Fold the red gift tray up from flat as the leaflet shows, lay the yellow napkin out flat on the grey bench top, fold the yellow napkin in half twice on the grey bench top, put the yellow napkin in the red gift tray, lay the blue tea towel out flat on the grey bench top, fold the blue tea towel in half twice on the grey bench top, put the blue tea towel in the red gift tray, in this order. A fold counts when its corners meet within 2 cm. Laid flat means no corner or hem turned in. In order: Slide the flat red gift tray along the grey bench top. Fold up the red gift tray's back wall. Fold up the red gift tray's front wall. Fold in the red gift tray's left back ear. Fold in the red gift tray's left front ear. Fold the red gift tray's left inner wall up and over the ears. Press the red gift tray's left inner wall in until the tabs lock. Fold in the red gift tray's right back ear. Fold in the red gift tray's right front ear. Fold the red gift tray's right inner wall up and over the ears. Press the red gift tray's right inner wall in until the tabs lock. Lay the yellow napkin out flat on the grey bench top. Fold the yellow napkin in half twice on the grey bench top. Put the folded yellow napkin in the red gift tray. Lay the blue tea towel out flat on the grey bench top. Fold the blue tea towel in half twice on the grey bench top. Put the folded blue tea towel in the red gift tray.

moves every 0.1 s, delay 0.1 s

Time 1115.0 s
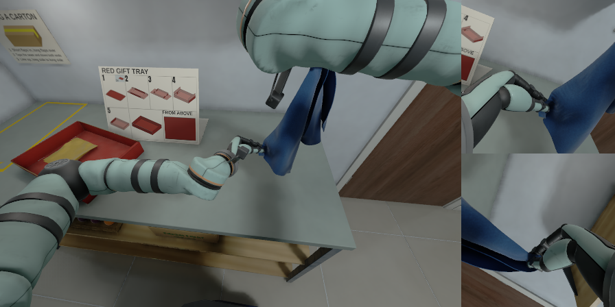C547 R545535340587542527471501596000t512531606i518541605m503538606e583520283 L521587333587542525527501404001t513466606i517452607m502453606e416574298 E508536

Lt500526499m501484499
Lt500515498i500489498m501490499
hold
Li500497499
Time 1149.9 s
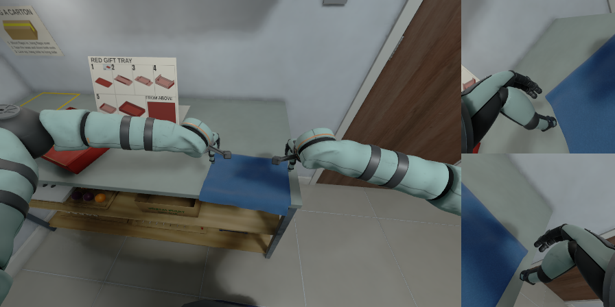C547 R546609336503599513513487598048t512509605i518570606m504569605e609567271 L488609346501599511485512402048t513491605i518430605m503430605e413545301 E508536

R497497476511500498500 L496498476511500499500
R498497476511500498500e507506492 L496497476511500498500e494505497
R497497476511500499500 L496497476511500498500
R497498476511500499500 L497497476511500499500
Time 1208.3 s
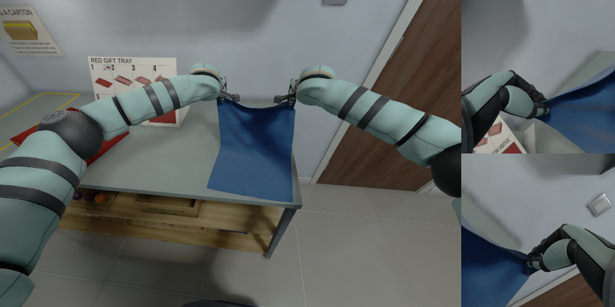C547 R553582383506593537512462592000t513530606i518540605m503539606e592554284 L496581391505593537486537408000t513470605i518458605m504458606e430551306 E508536

hold
hold
hold
hold
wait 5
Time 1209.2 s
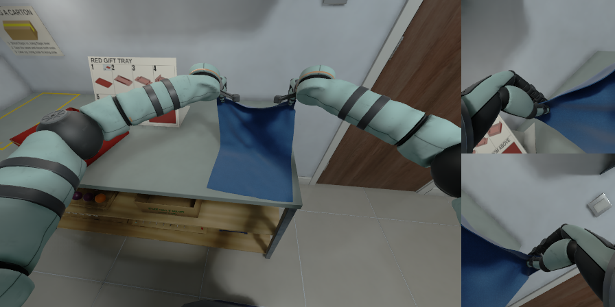C547 R553582383506593537512462592000t513530606i518540605m503539606e592554284 L496581391505593537486537408000t513470605i518458605m504458606e430551306 E508536

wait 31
R500498500 L499498499
R500499502 L499498500
R500499503 L498499500
R501498504 L497499500
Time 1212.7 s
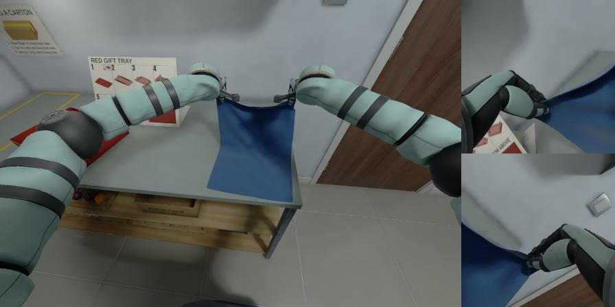C547 R553582384506593537512462592000t513530606i518540605m503539606e591554284 L495581391505593537486537408000t513470605i518458605m504458606e430551306 E508536

R501498505 L497498500
R501498505 L498497500
R501499504
R500499503 L499498499
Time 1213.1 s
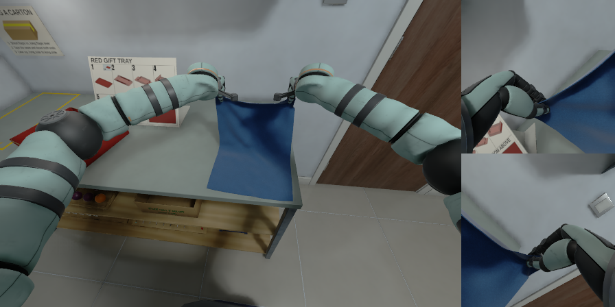C547 R553582387506593537512462592000t513530606i518540605m503539606e589553285 L495581392505593537486537408000t513470605i518458605m504458606e429551306 E508536

hold
hold
hold
hold
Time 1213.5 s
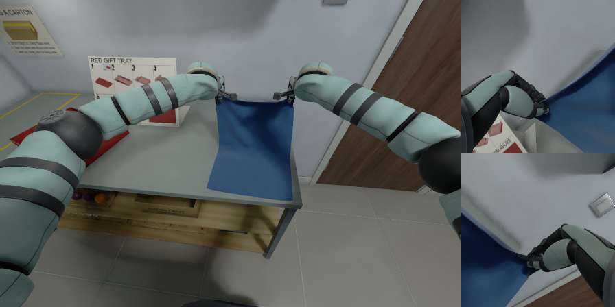C547 R553582388506593537512462592000t513530606i518540605m503539606e588553286 L494581392505593537486537408000t513470605i518458605m504458606e429551306 E508536

hold
R500498497
L500498498
R501498498
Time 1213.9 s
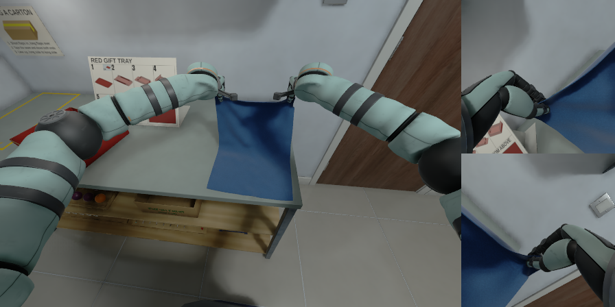C547 R553582388506593537512462592000t513530606i518540605m503539606e588554286 L494581392505593537486537408000t513470605i518458605m504458606e429551306 E508536

R501498498499500500500
hold
hold
hold
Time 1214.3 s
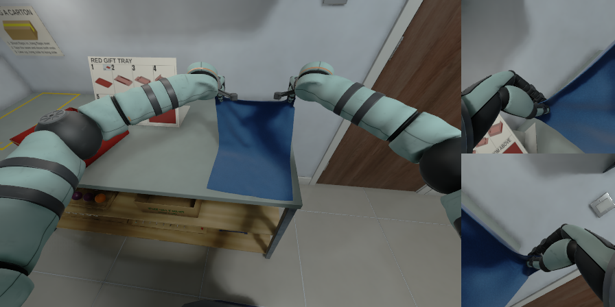C547 R553582388506593536512463592000t513530606i518540605m503539606e588553286 L494581392505593537486537408000t513470605i518458605m504458606e429551306 E508536

hold
hold
hold
hold
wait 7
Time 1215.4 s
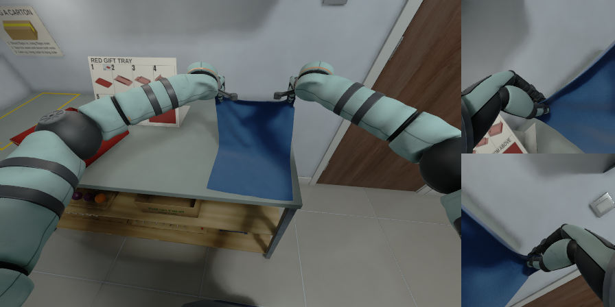C547 R553582388506593536512463592000t513530606i518540605m503539606e588553286 L494581392505593537486537408000t513470605i518458605m504458606e429551306 E508536

hold
hold
R500499495 L500500495
R500500491501500500500 L501502492501500500500
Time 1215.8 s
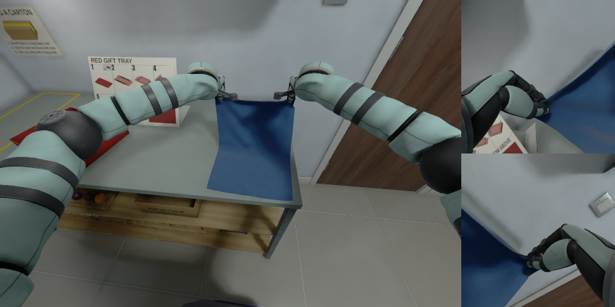C547 R553582387506593536512463592000t513530606i518540605m503539606e589553285 L494581391505593537486537408000t513470605i518458605m504458606e429551306 E508536

R501502487 L503504489
R501503484501500499500 L503505486502500500500
R501503482502500499500 L503505485502500500500
R501503482 L502506486502500500500e496504499
